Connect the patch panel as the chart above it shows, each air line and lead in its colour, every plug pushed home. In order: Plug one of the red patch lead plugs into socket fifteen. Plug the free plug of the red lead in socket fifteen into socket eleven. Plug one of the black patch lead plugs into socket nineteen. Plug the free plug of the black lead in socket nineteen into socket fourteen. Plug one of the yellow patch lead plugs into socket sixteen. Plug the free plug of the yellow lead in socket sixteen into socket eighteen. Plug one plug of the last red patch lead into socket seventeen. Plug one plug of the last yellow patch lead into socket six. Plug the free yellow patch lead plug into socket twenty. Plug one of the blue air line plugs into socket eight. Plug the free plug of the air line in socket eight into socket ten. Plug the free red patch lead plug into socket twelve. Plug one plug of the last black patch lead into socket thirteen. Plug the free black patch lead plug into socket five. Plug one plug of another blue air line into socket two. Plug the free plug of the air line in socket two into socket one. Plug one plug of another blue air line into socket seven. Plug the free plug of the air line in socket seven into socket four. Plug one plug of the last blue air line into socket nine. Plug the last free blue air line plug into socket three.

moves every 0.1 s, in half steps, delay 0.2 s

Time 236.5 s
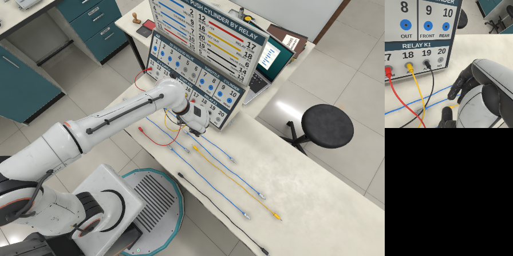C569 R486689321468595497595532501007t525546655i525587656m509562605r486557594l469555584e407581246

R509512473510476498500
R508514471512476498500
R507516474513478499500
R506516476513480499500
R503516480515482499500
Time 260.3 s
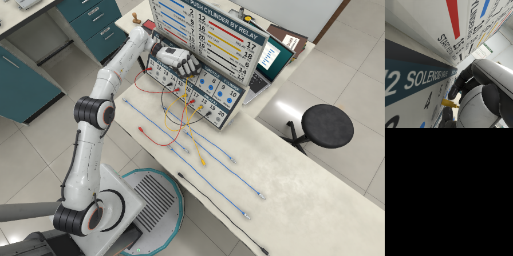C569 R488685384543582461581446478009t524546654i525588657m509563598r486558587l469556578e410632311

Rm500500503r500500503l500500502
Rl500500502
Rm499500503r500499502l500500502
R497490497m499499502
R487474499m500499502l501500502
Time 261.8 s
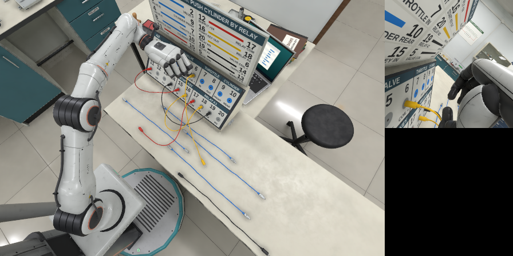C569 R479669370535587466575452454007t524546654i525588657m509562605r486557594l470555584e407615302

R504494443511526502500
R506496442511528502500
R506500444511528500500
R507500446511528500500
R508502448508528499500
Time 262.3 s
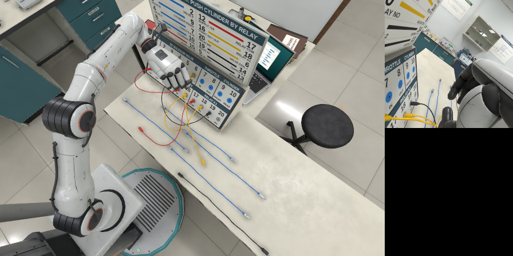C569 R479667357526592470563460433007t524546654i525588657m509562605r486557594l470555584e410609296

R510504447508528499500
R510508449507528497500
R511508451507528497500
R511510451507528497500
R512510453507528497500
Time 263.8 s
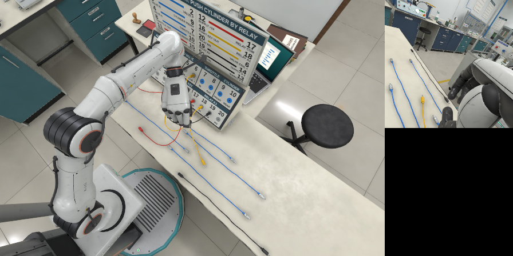C569 R487676320517596476489477403007t524546654i525588657m509562605r486557594l470555584e423600281

R512518459505528496500
R514518458504528494500
R513518461504528494500
R513518463504526494500
R512520463504526494500
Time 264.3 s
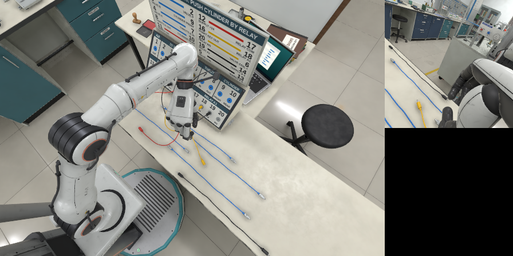C569 R490680310516596476465482408007t524546654i525588657m509562605r486557594l470555584e427600278

R512522463503526492500
R512522465502526493500
R512524465502528493500
R512528465502526493500
R510532466502526493500
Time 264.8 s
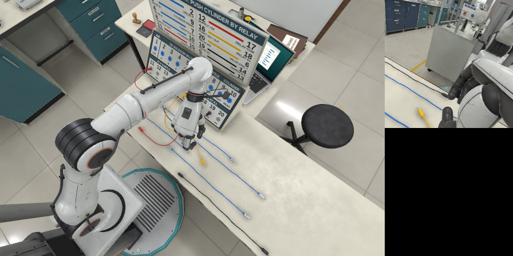C569 R494687301516595474442488420007t524546654i525588657m509562605r486557594l470555584e432600274

R510534470502526493500
R511536472499526492500
R510542475496526491500
R510548477496526491500
R511554479496526491500
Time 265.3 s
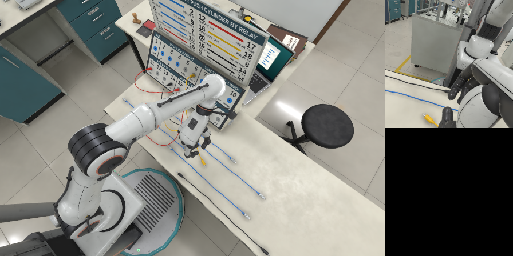C569 R497697291516594469421493440007t524546654i525588657m509562605r486557594l470555584e439604272

R509560479497524493500
R508566482497520493500
R506570487500514494500
R503566492501508497500
R500548496
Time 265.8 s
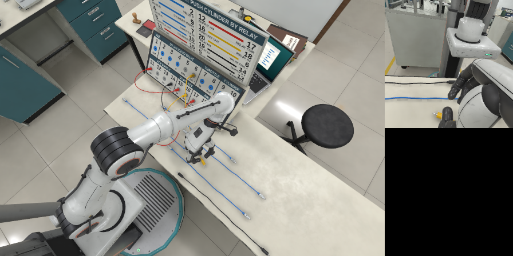C569 R500715286515590460409497460007t524546654i525588657m509562605r486557594l470555584e447612274

R499528498
R498510501
hold
hold
R499498498
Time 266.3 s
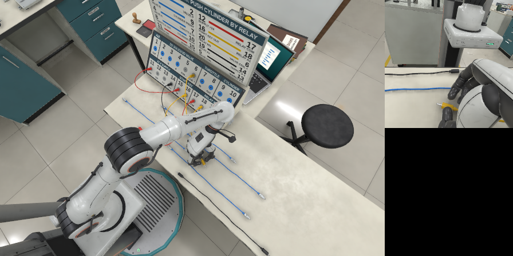C569 R500724285515590460408498462007t524546654i525588657m509562605r486557594l470555584e450615275

hold
hold
hold
R498500501
hold
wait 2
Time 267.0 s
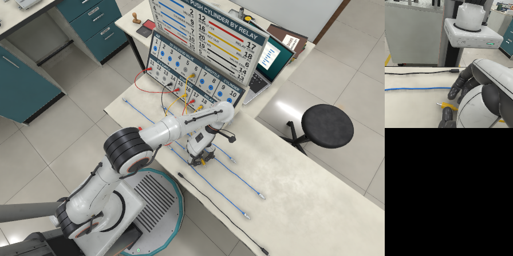C569 R500724285515591460408498461007t524546654i525588657m509562605r486557594l470555584e450615275

R499498498499498498500
R499500498499496498500
R497500499501494497500
R497502497501494497500
R497502497499492498500
R497504499499494498500
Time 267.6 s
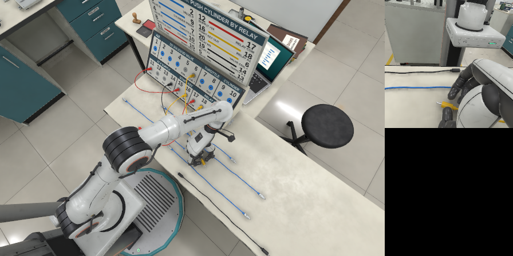C569 R500725286518590461409500458007t524546654i525588657m509562605r486557594l470555584e448614275

R499504498499496498500
R499506498
R499506498
hold
R499500498
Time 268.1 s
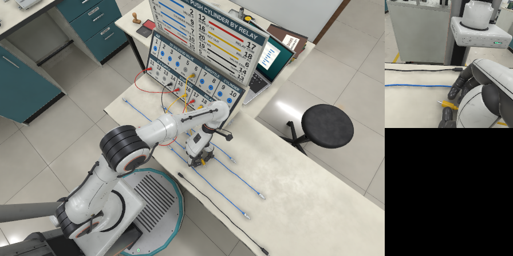C569 R500727285520590461411500455007t524546654i525588657m509562605r486557594l470555584e448614276

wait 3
R497500499
hold
R499500498
R499500498
R499502498
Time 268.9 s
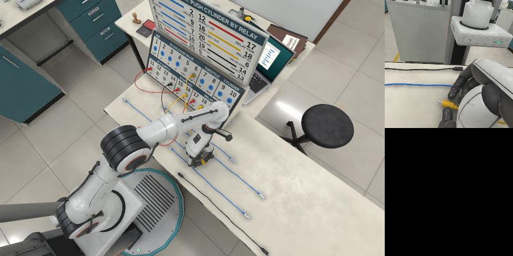C569 R500727285520590461411500455007t524546654i525588657m509562605r486557594l470555584e448614276

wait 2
Rt500502500i500497500
Rt500504500i500495500
Rt500504500
Rt500504500i500495500
Ri500495500
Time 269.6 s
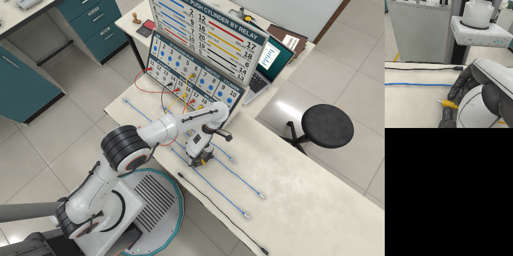C569 R500728285520590461411500455004t524548654i525585657m509562605r486557594l470555584e448615276

R500500500t500498500i500499500
Rt500500499i500499498m500500499
Rt501503498i501497497m500500496r500501497l500501497
Rt501505498i501495498m500499495r500500496l501500496
Rm500500495r500500496l501501496
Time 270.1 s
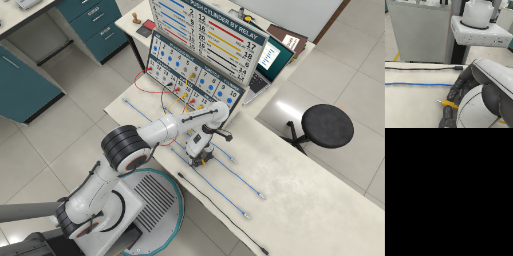C569 R501728285520590461411500455001t524550654i526581656m509562605r486557593l470555584e448615276

R497500499m500500495r500500496l501501496
Rt500502500i500498500m500500496r500500496
R499502498i500499500m500500496r500501496l500500497
Ri500498499m500501496r500501496l500501497
Rt500503499
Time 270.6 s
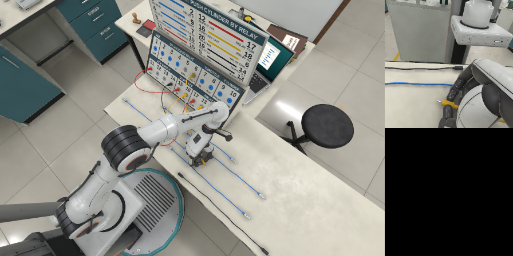C569 R500728285520590461411500455000t525551654i526580656m509561597r486557587l470557578e448615276

R499500498t500504499i500497499m500501497r499501497l500501498
Ri501496499m500501497r499501497l500501498
Rt500505499i501495498m500501497r499501497l500501498
Rr500502498l500501498
R499498498t501506498i501494497l500500499
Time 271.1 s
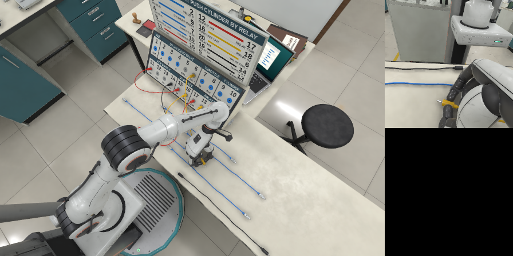C569 R500728285520590461411500455000t525551654i526580656m509563591r486559582l469559574e448615276

R499496498t501511495i502490494
R499492498i502489494
R499486498t501507497i501493497m500500499r499501499l500501500
R497480499t501505498i501495498
R497480499
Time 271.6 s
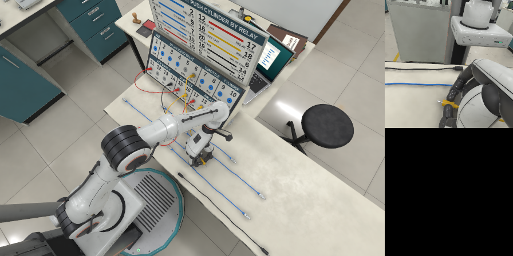C569 R500727285520590461411500455000t524552654i526580656m509564590r486560580l469559573e448614276

R499482498
R499488498
hold
hold
hold
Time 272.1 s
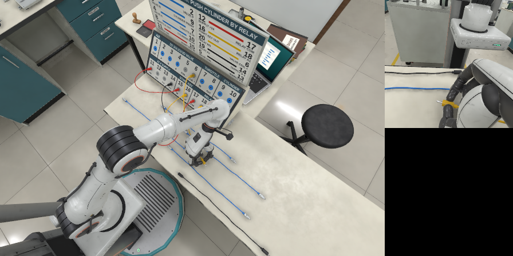C569 R500723285520590461411500455000t524552654i526580656m509564589r485561580l468560572e447612275

R502488499503494501500
R504474499503486503500
R505462496503480503500t501506497
R507458497506474504500
R508458499506474504500t502507496i501493496
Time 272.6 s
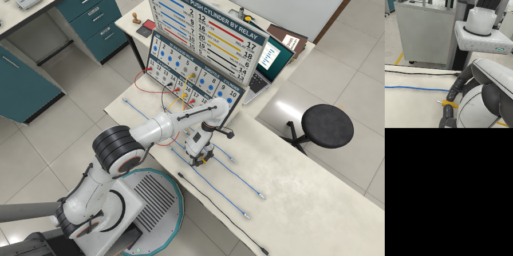C569 R501718285522591465416500446000t524552654i526580656m509564589r485561580l468560572e444609274

R506458500504474505500t502509496i501491496
R505464502505474507500t502510495i502490495
R505468507505474507500t502512494i502489494
R505472509505474507500t502513494i502488493
R504474511505474507500
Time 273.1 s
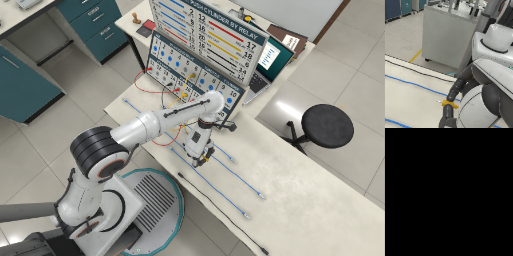C569 R503709286524594476430500428000t525552654i526579656m509564589r485561580l468560572e438602270

R502476512505474507500t502514494i503487494
R503478514505474507500
R503480514505474507500
R503480514505474507500
R504480516505474507500
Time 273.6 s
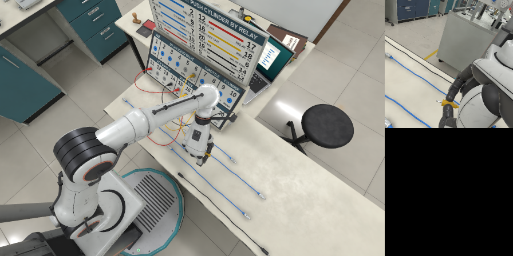C569 R505702291522597488453500412000t525552654i528579657m509564589r485561580l468560572e433597268

R504480516505474507500
R504482516507474506500
R505484518507474506500t502513494i500488494
R503486518505474509500t502512494i500489494
R503486518505476509500t502513494
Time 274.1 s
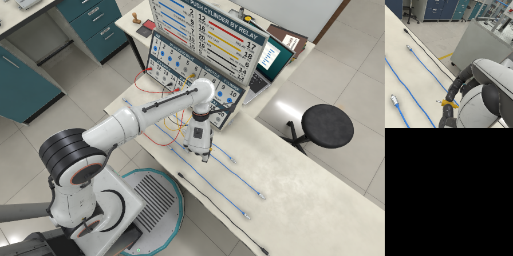C569 R506698296517598498474502403000t525552654i528579657m509564589r485561580l468560572e429595266

R503486520505474507500t501509496i501493496m500501499r500501499l501500499
R505488519505474507500t501508496i501494497
R503490520505474507500t501506497i501495498
R504492522505474507500
R505494524505474507500t501507497i501494497m500500501
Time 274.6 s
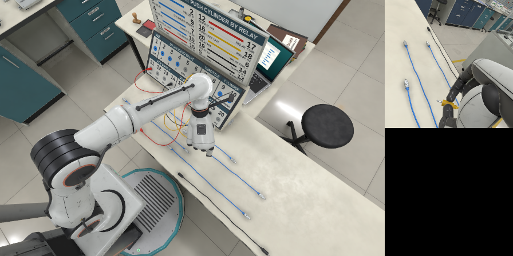C569 R507695303508600506501506400000t525552654i526579657m509564588r485562579l469560572e427593265

R506498526505474507500t501506497
R506502526503474507500
R506504528503474507500l501500501
R507508529503472507500
R508510531502472506500t501507497
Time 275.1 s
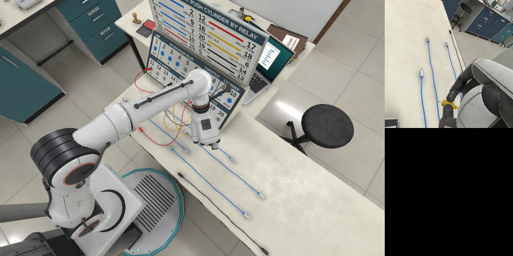C569 R508695311498600509526509404000t525552654i526579657m509564589r485562579l469560572e427593266

R508516533502474506500t501509496i501492496
R507518536502474506500t502510495i502491495
R508520538500472506500t502512494i502490494
R508522538500474506500t502513494i502488494
R509524539502474506500t502514493i503487493
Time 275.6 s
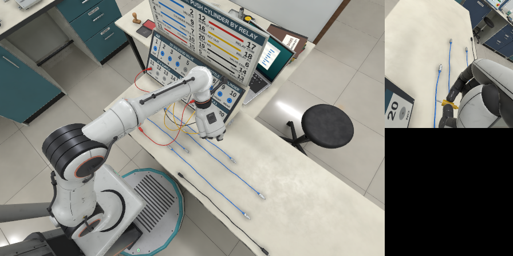C569 R510700321489599508549512414000t525552654i526579656m509564589r485562579l469560572e430597271

R508524538502474506500
R507518529501480504500t502515493
R505510518501488502500i501486493
R500504506503494501500
Rt502513494i501488494
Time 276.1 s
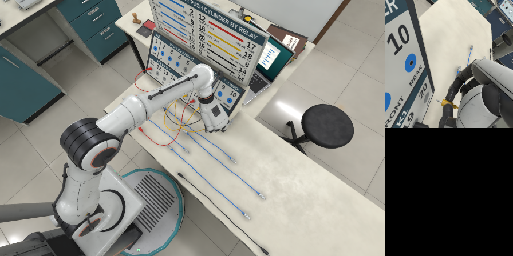C569 R512706329482598504565515425000t525552654i527579657m509565589r485562579l469560572e433602276

R499498498t502511495i502490495
Rt501507497i501494497m500500499l500500499
hold
hold
R503500501l501499501
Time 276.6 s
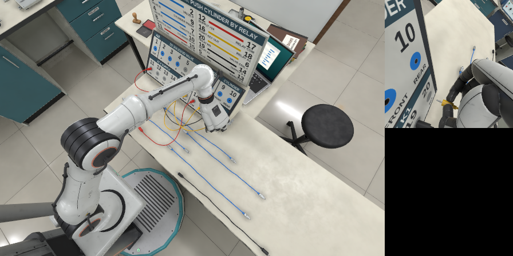C569 R512706330482598505566516426000t525552655i526579657m509565588r485562579l468560571e433602276

R506502504497498499500
R508504505496496500500
R508506505496496500500
R506504504497498499500
R503502503499498498500
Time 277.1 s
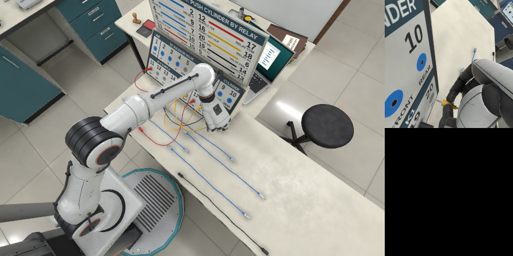C569 R514707331482598503567514427000t525552655i526579657m509564588r485562579l469559572e434603277

hold
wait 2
Rt501509496i501493497m500499501
R502498499t502511494i502490495
R503500501t502512494
R502502499i502489495
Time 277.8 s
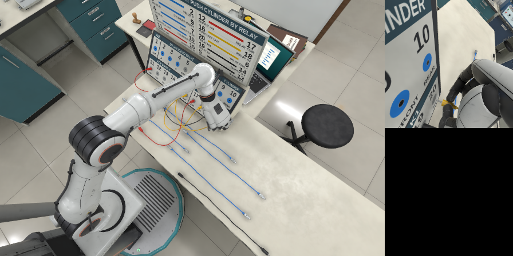C569 R515708332483598502568513428000t525552655i526579657m509564588r485562579l469559572e434605278

R502502499
R502500499
R501500502
R501500502
R501500502
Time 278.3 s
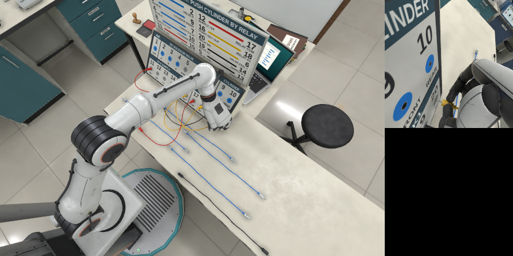C569 R516709332483598502568513428000t525552655i526579657m510563589r485562579l469559572e435606279

hold
R500500500
hold
R500500500
hold
Rt501514494i502488494
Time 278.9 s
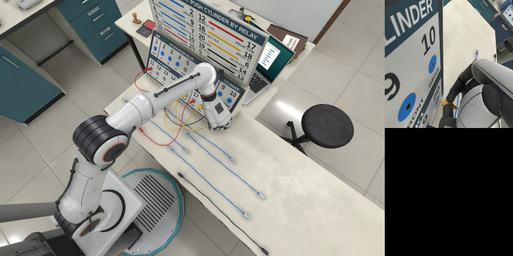C569 R516709333483598502568513428000t525552655i526579657m510563589r485562579l469559572e435606279

Rt502517492i503485492
R502500499t503519490i504483490
R503498501t503521488i504481488
R503498503t504524487i505479487
R503498503t504525486i505478486
R503498503
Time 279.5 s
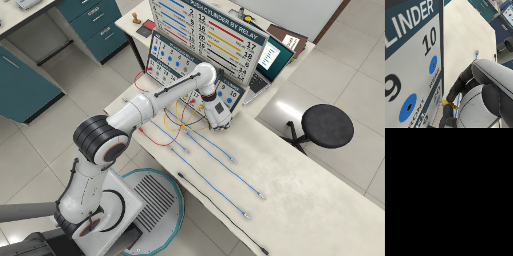C569 R516709333483598502568513428000t524553655i526579657m510563589r485562579l469559572e436607280

R506500504
hold
R503500503
R503502503
R504502505
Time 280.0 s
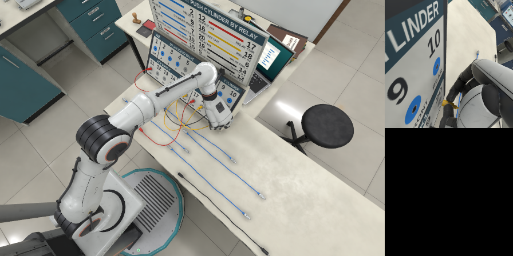C569 R517709334483598502568513428000t524553655i526579657m510564589r485562579l469559572e436608280

R504504505
R504504505
R504504505
R505506507
R505506507
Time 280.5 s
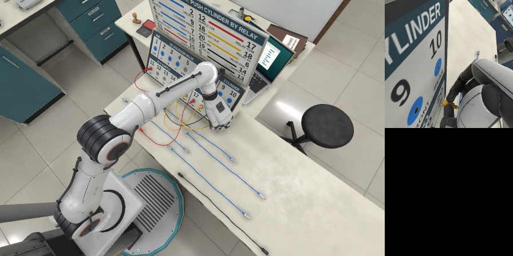C569 R517709334483598502568513428000t523553655i526579657m510564589r485562579l469559572e437608281

R505508507
R505508507
R505508509t505523487i505477485
hold
R503506507
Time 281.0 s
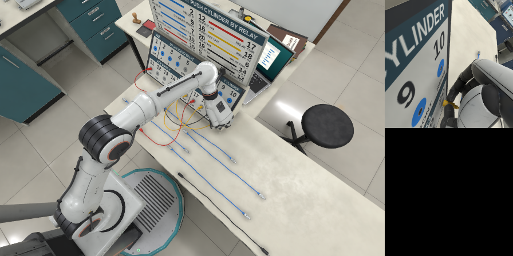C569 R518710335483599502568513428000t522553655i526579657m510564589r485562579l469559572e437610282

hold
hold
R502506506
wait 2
R501504504
R501504502
R500502500
R497500499
R497500497
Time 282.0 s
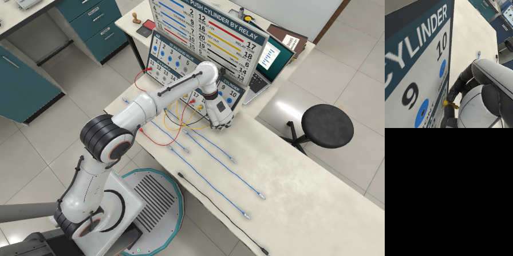C569 R518710335483599502568513428000t522553654i526579657m510564589r485562579l469559572e437610282

R497498497
R497498497
hold
Rt504521488i504479487m500501500
Rt505524487i505477485
R497498497500500500500
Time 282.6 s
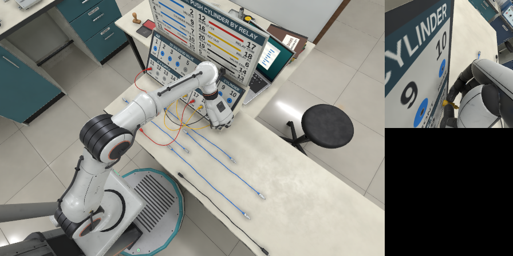C569 R518710335483598501568513428000t523553655i527579657m509564589r485562579l469559572e437609281

hold
hold
R499498498
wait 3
Rt502515493i503485492
Rt500503499i500497499
Rt500499500i500501500
Rt500498500i500502500
Rt500498500i500502500
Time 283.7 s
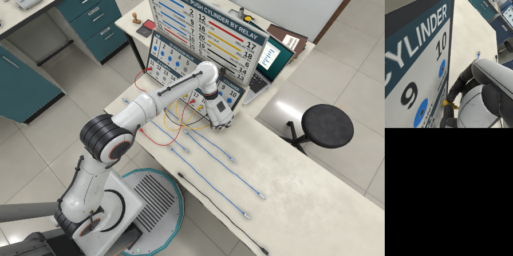C569 R518710335483598501568513428000t523552655i526579657m509564589r485562579l469559572e437609281

Rt500498500i500502500
Rt500493500i499507499m500499505r500498503l501498503
Rt501493500i499508499m500498510r500498504l500498505
Rt501496500i499504500m500497511r500497509l501497505
Rt501501500m499499509r500499506l501499507
Rm499500503r500500505
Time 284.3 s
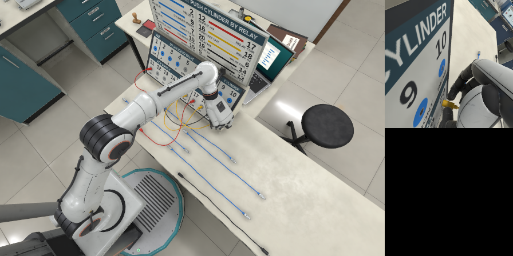C569 R518710335483598501568513428010t524544655i525588656m510562597r486560583l469557576e437609281

Rm500500503r500500503l500500504
Rm500500503r500500503l500500503
Ri500499499r500500503
Rr500499502l501500502
R497492497r500499502
